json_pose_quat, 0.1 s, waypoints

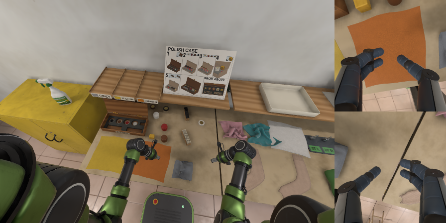R 421 -276 942, 26 0 -97, 48 -87 13, 37, tips 0 -28 145, 12 27 146, -12 27 147. L 392 152 922, 30 2 -95, -36 -92 -13, 25, tips 0 22 145, 12 -21 147, -12 -21 146. Base. Camera 105 10 1811, 59 9 -80, 14 -99 0
{"right": {"position": [0.421, -0.276, 0.942], "rotation": [0.032, 0.958, 0.257, 0.125], "gripper": 0.037, "thumb": [0.000, -0.028, 0.145], "index": [0.012, 0.027, 0.146], "middle": [-0.012, 0.027, 0.147]}, "left": {"position": [0.392, 0.152, 0.922], "rotation": [0.038, -0.970, 0.191, -0.146], "gripper": 0.025, "thumb": [0.000, 0.022, 0.145], "index": [0.012, -0.021, 0.147], "middle": [-0.012, -0.021, 0.146]}, "base": [0.000, 0.000, 0.000]}

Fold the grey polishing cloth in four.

{"right": {"position": [0.421, -0.275, 0.942], "rotation": [0.036, 0.958, 0.254, 0.125], "thumb": [0.000, -0.029, 0.145], "middle": [-0.012, 0.027, 0.146]}, "left": {"position": [0.375, 0.058, 0.912], "rotation": [0.015, -0.988, 0.127, -0.092], "gripper": 0.026, "index": [0.012, -0.021, 0.146], "middle": [-0.012, -0.020, 0.146]}, "base": [0.000, -0.001, 0.000]}
